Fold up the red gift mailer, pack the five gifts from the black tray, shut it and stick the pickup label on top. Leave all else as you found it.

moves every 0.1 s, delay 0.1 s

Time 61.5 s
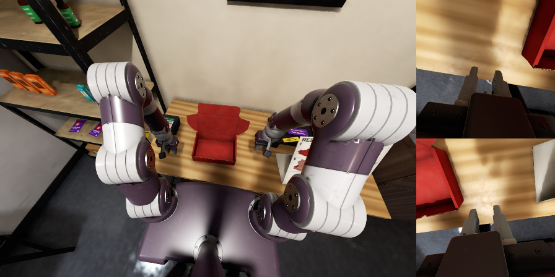C558 R567654327501600508598501482027e557543280 L445676331500600501598500481033e448552310

R546470487502502498500 L445498480499503501497
R546471487502503499500 L446498480499503501500e465498489
R547473487502503499500 L450499482500502502500e468500489
R547474486502502498500e504497493 L468500488500501502500e480501494
R547473485502502498500 L488500495
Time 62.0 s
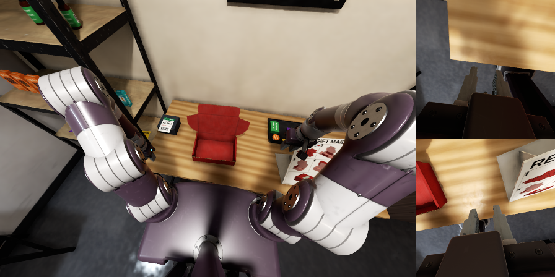C558 R589641322502599513598501479027e560539271 L421676323501600501597500477030e433553305

R547471484503503498500
R544471485
R527481490501501499500
R510493496
L499500499
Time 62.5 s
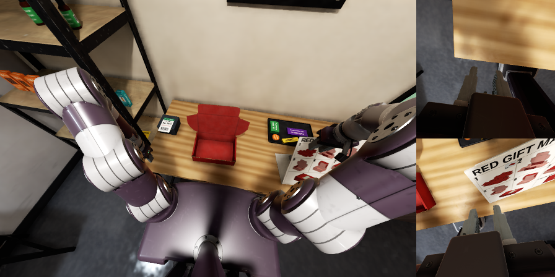C557 R608629316504598517597500476027e562538266 L419676323499600500597501477030e431553304

hold
hold
hold
hold
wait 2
B502497502
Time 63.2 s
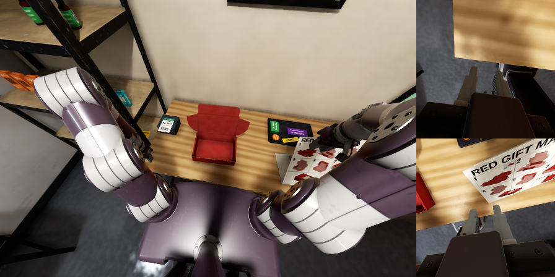C558 R609629316504598517597500476027e562538266 L419677323499600500597501477030e431553304

B508489505
L501499499 B516477509
B523465514
R507504502 B529457517
B532453519
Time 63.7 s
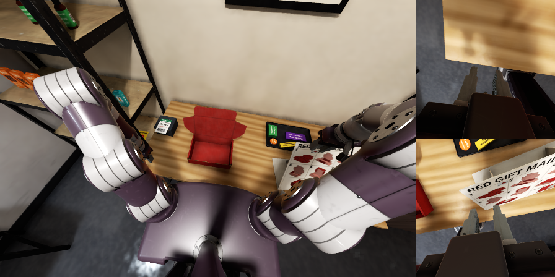C557 R609629316504598517597500475027e563538266 L420676323500600501597501477030e432553305

B534451520
B532454519
B527460516
R498498499 B521469513
B514480508
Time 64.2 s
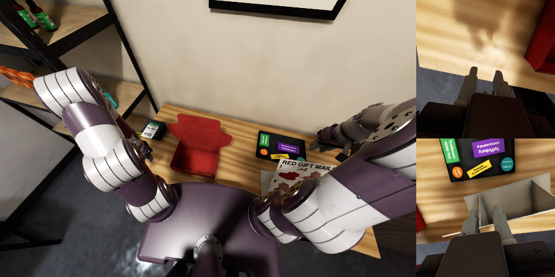C558 R608630315504599516597500476027e561538265 L418676322499600500597501477030e430553303

hold
hold
hold
hold
hold
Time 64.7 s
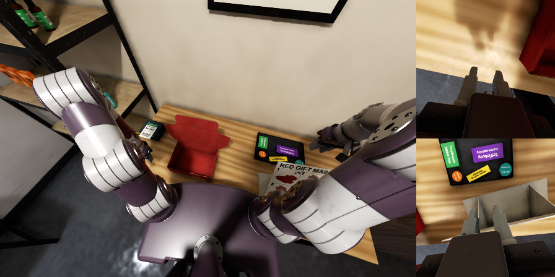C557 R609629316505598517597500476027e563538266 L419677322500600501597500477030e432553305

hold
hold
hold
R500501500500502500508
R505515509499514501500
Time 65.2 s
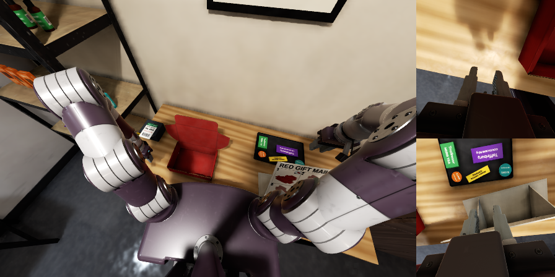C558 R609629316504598517597500475027e562538266 L419677322499600500597501477030e431553304

R511529519498527503510
R516534524498533504500
R517533525499534503507
R515532523499533503500
R513533522499534503508
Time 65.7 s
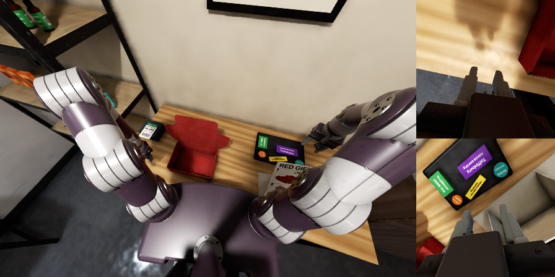C558 R615645326506599510572503430049e573544278 L419676322499600500597501477030e431553304

R514534522499533503500
R516535523499533503507
R515536523499534503500
R513535522499534502507
R513536523499533502500
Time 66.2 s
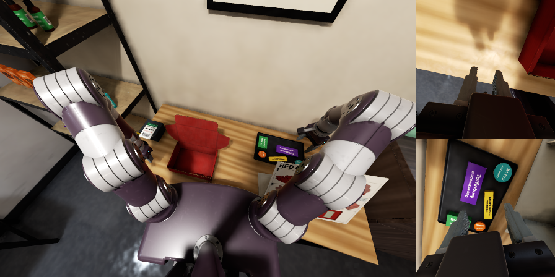C558 R623664339503600503517502401071e586559296 L419676322499600500597501477030e431553304

R513539523499531503500
R510544517500523502500
R506546510500514500500
R502530504501507500500
R500510501501502500505
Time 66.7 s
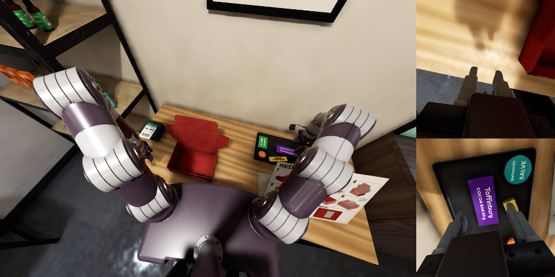C558 R628687348499600499474499404071e595583309 L419676322499600500597501477030e431553303

R500500499501500499500
R499499499501500499497
hold
hold
hold
R500499499
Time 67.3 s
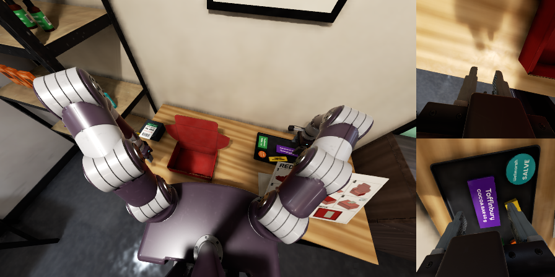C558 R628688348500600500474500404073e596582309 L419676322499600500597501477030e431553304

hold
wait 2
R501515499500500500505
R501530499
R500533499
R499527500500500500497
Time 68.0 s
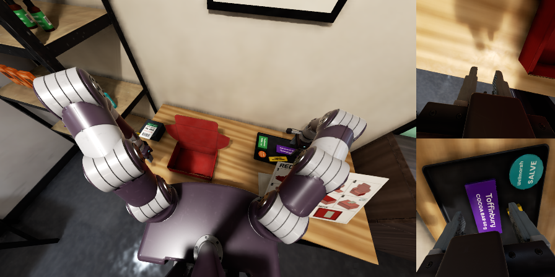C558 R628698348500600500474500404078e597590311 L419676322499600500597501477030e431553304

R499518499
R499510499
R500505499
hold
hold
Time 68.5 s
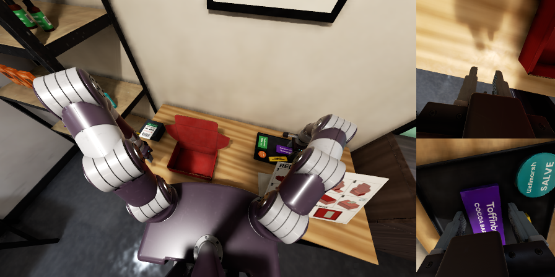C558 R628704348500600500474500404075e598595312 L419676322499600500597501477030e431553304

R499499500500500500472
hold
hold
R500499499
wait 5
R499498499
hold
hold
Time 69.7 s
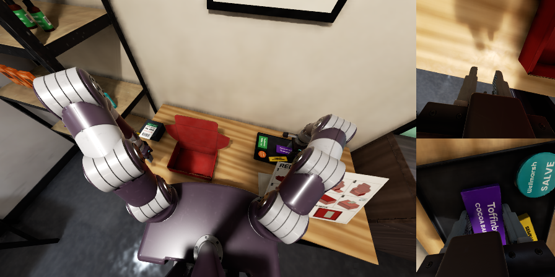C558 R628704348500600500474500404055e598595312 L419676322499600500597501477030e431553304

hold
R499472499
R497445498
R489437497500498500500
R477446495500495501500
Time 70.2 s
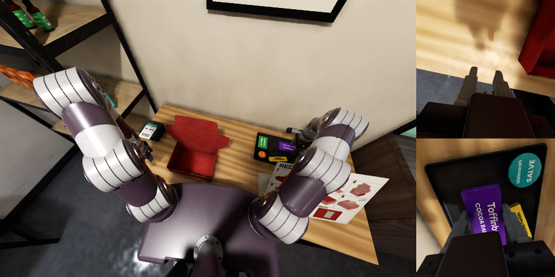C558 R627689348500600500474501403055e596586310 L419676322499600500597501477030e431553304

R459466492499490501500
R444486488499485501500
R437496488500483500500
R435498489500483501500
R435500486499481501500
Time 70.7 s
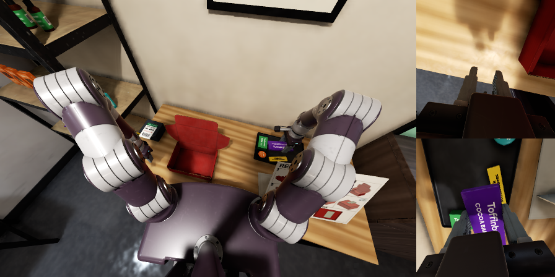C558 R601677343501600501497501400055e581566305 L419677322499600500597501477030e431553304

R437502483499479501500
R440502481500476501500
R442500479500473501500
R442499476500471501500
R442499474499470502500
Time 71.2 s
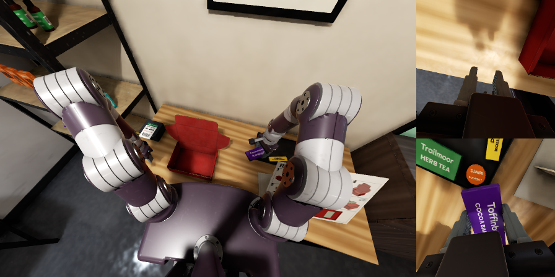C558 R566678332501600501545500411055e559558302 L419677322499600500597501477030e431553304

R441500473499470502500
R440500475500470501500
R438499481500473501500
R436498489499477502500
R437500500499482502500
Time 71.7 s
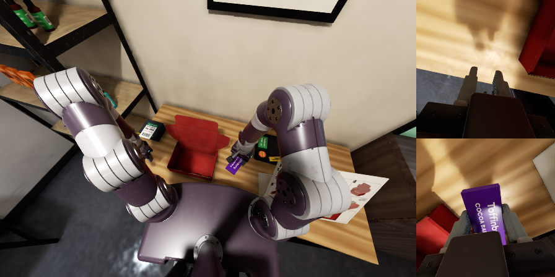C558 R537678322502600501581499441055e543556298 L419677322499600500597501477030e431553304

R438502510499487502500
R438503515500490502500
R437502516500491502500
R437501515500492501500
R438500514500492501500
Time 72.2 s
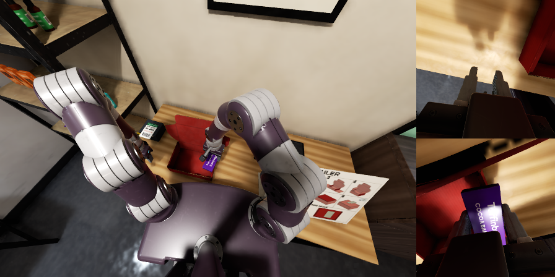C558 R503679329501600500592499460055e523561299 L419677322499600500597501477030e432553304

R439498515501492502500
R439496516501492502500
R438497516500492502500
R442499514500492501500
R465500507501495501500
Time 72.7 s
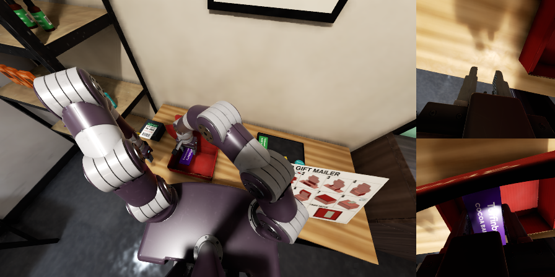C558 R467679337501600499597499475055e503575302 L419677322499600500597501477030e432553304

R488499501
R499498499
hold
R501502500
R500517501
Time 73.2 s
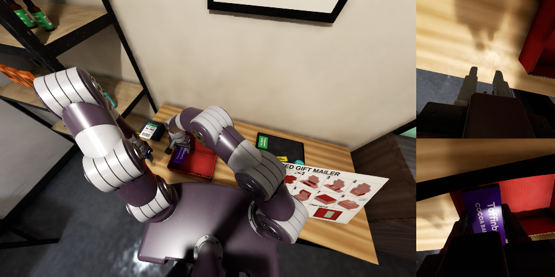C558 R464679338500600500597500477055e502576301 L419677322499600500597501477030e432553304

R500533502
R501541501
R501541499
R500535498
R499527498500500501514
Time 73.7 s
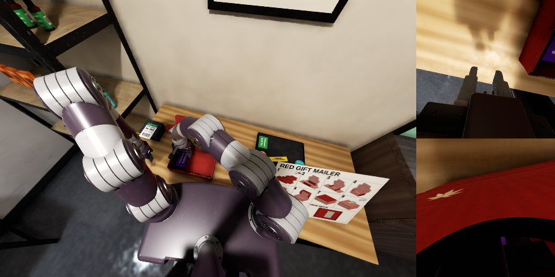C558 R464699339501600500597499476055e498591306 L420677322499600500597501477030e432553304

R500515499500500501507
hold
hold
hold
hold
hold
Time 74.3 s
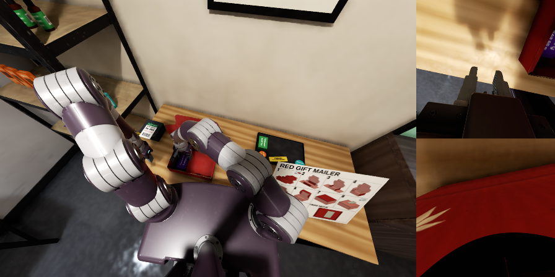C558 R464703339500600500597500476062e497594306 L420677322500600500597501477030e432553304

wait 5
R501472498
R503445496
R509436494
R518443493500502500500
R537465490500504499500
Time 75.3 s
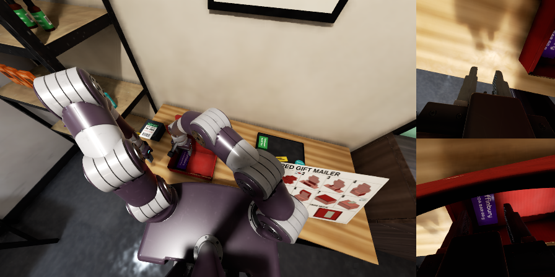C558 R468680337499600501597501475062e504574301 L420677322500600500597500477030e432553304

R555489486499506499503
R562500483499507499500
R563501482499507499495
R561499482500506499500
R562498482500506499500
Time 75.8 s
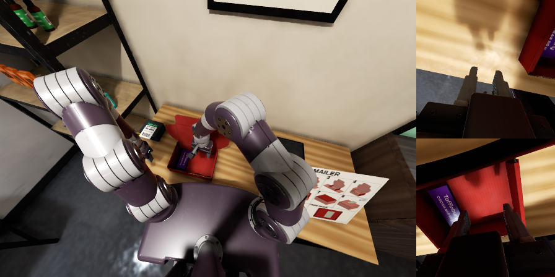C558 R495677330499600500594501465060e517563299 L419677322500600500597500477030e432553304

R565498481499507499500
R567500481499507499500e534486500 Le500500499
R568499487500509499500
R568498494500512499496
R567498502500517498500
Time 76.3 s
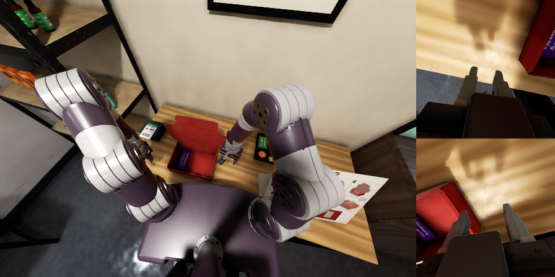C558 R533677323498600500586502450058e541555298 L419677322500600500597500477030e431553304

R567499509499521498495
R565499516499524498500
R562500519500526498500
R562501522500526498500
R563502521500526498495
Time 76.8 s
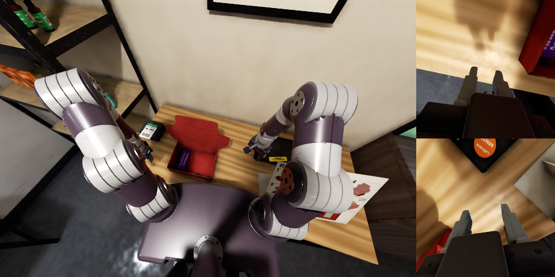C558 R564677331498600500560501420053e557556301 L419677322500600500597501477030e431553304

R564501518500527498500
R565501512500527499500
R567502504501526499500
R567506497501524498497
R560520494500518498500
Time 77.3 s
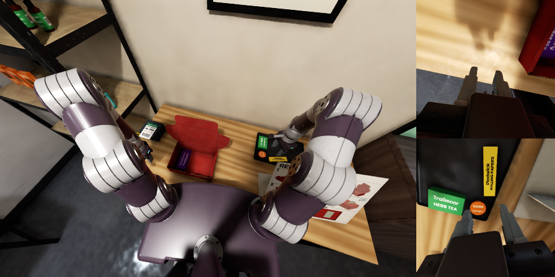C558 R598679338498600500516500401045e577563304 L419677322500600500597501477030e431553304

R548530493500511498500
R528522496500505498500
R510508498
hold
hold
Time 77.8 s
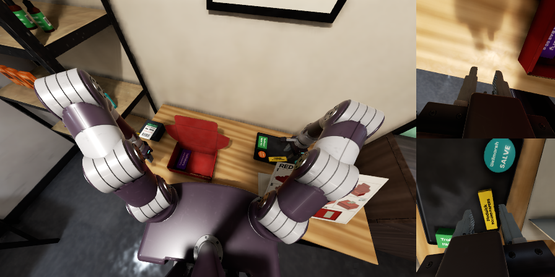C558 R615688336500600500502500400045e590573305 L419677322499600500597501477030e431553304

hold
hold
R501516500500500500505
R501531500
R501533499
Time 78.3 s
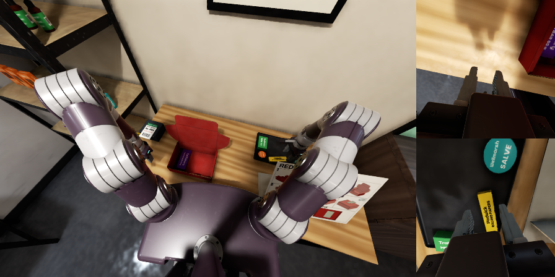C558 R615693336500600499502499400051e591576306 L419677322499600500597501477030e431553304

R500527499501500500497
R498518498
R498510498
R499504499
hold
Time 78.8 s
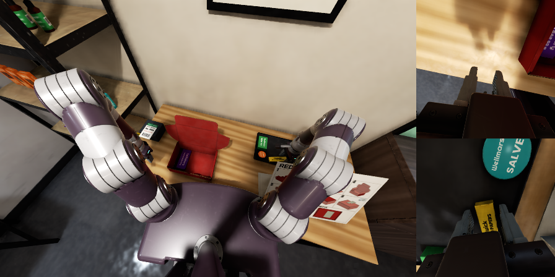C558 R614704336500600500502500400047e594586309 L419677322499600500597501477030e431553304

R500500500
R500500500500500500475
hold
hold
hold
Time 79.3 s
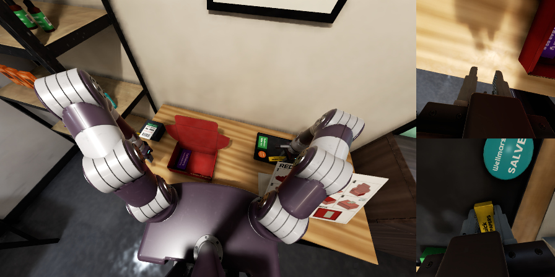C558 R614704336500600500502500400029e594586309 L419677322499600500597501477030e431553304

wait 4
R499499499
hold
hold
hold
R499471500
R497444501500499500500
R490438501500497500500
R480447502499494501500
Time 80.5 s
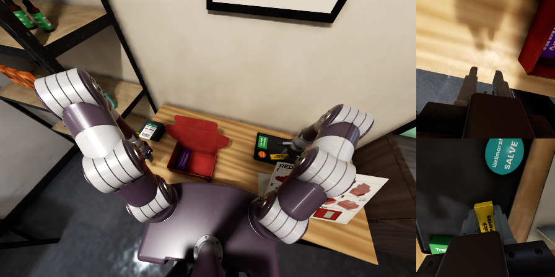C558 R613690336500600501503501400029e588572304 L419677322499600500597501477030e431553303

R462467506499488501500
R446487508499483501500
R439499504500480501500
R438502497500479501500
R439503489500477501500
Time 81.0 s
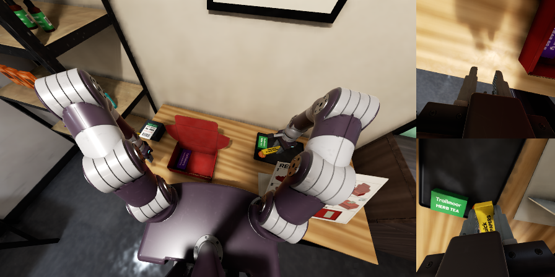C558 R592678339501600500527500404029e575563304 L419677322499600500597501477030e431553304

R440503482500476501500
R440501477500476501500
R440499474500476501500
R440498473499475502500
R441499475499475502500
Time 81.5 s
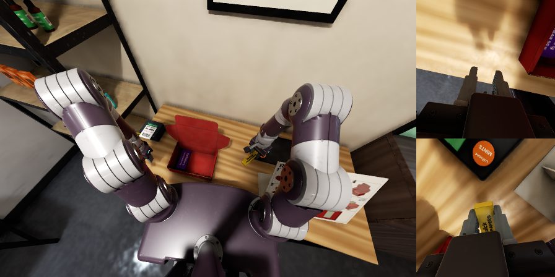C558 R560680330501600501565500424029e556558302 L419677322499600500597501477030e431553304

R439499482499477501500
R437499490499480501500
R436499500500484502500
R436500509500488502500
R437500515499490502500
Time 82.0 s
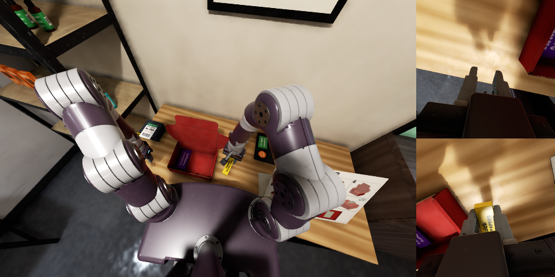C558 R527679323502600500589499454029e535557299 L419677322499600500597501477030e432553304

R439500517499491502500
R441500518500492502500
R443500518501492502500
R444500517501492501500
R448501516500492501500
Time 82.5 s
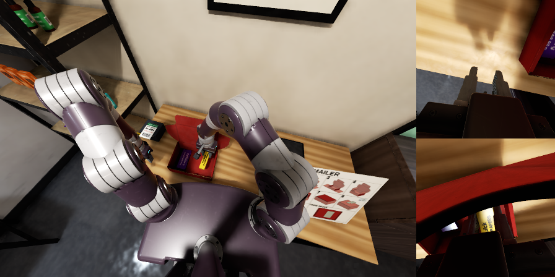C558 R495680332501600500595499469028e517565301 L419677322499600500597501477030e432553304

R467501509
hold
hold
hold
hold
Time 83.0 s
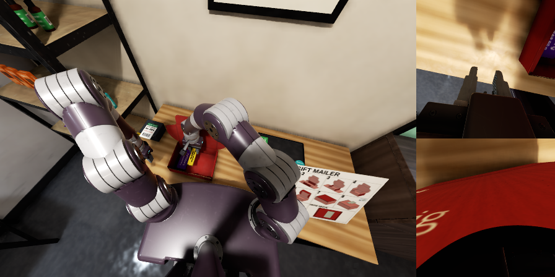C558 R481680337500600500597500476028e510570302 L420677322499600500597501477030e432553304

hold
R498527500500499500500
R497554500
R499559501
R501548502501500501514
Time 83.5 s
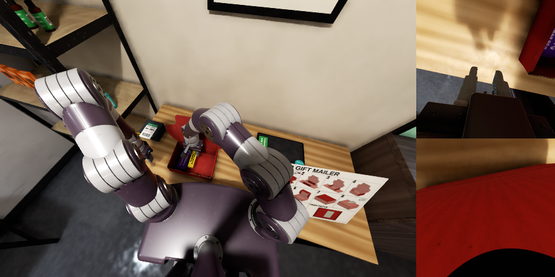C558 R480692337501600499597499477028e507579306 L419677322499600500597501477030e432553304

R501528500501500501507
R501509499
hold
hold
hold
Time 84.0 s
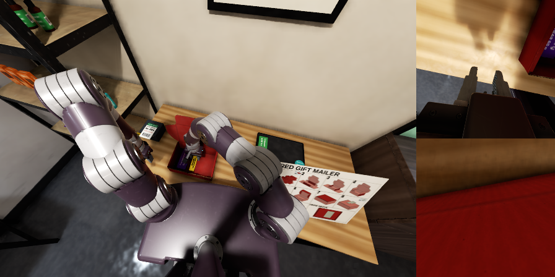C558 R480705338500600499597500477035e504589309 L419677322500600500597501477030e432553304

hold
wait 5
R501472500
R502445500
R507436498
R515441495500500500505
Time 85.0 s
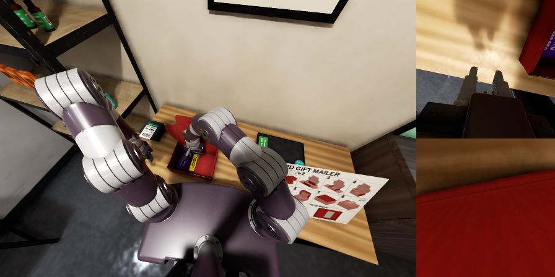C558 R480694338500600500597500477035e507580306 L420677322500600500597500477030e432553303

R534462489
R553484483
R560495480
R561497480
R559497480
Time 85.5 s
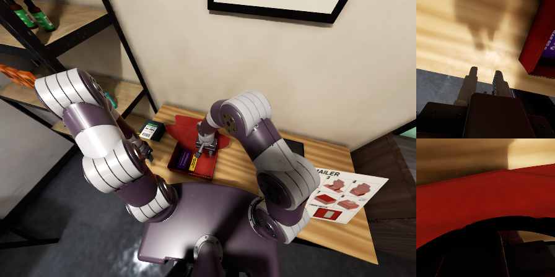C558 R503677331499600500597501477040e525560299 L419677322500600500597500477030e432553304

R559497480500501498505
R561499485
R562500493499501499507
R562501507
R560501521500501499508
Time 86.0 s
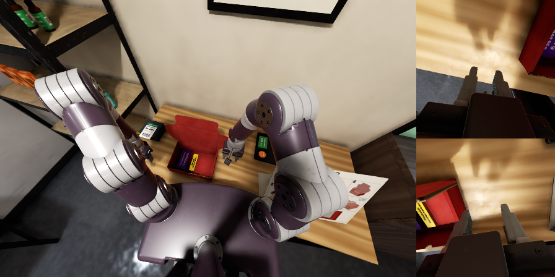C558 R532676325499600500597501476052e540555298 L419677322500600500597500477030e432553304

R557500531
R555498536500501498508
R553497539
R550497540501501498506
R550501540
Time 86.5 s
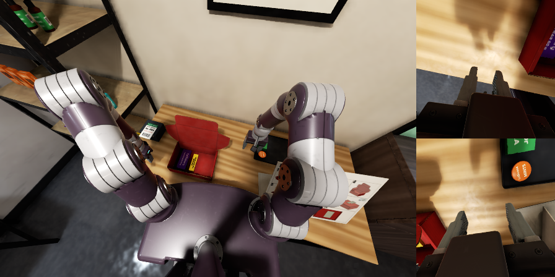C558 R561676342499600499597501474068e557560305 L419677322500600500597501477030e431553304

R550507540501501499500
R546521537
R540530532
R524522518
R508508505
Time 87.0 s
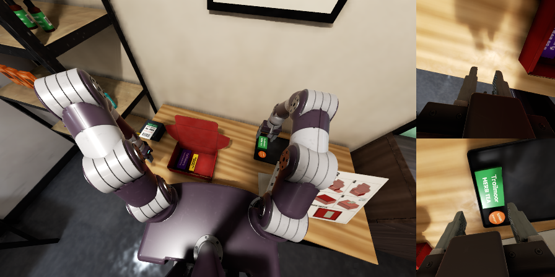C558 R585684362499600499596501473074e571576317 L419677322499600500597501477030e431553303

hold
hold
hold
hold
R501500501
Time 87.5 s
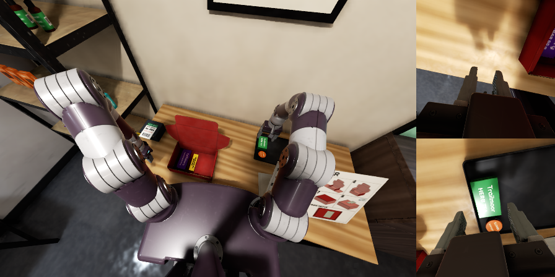C558 R587686364500600500596500473074e572578318 L419677322499600500597501477030e431553304

hold
hold
hold
R502514500500500500504
R503529501500501500500
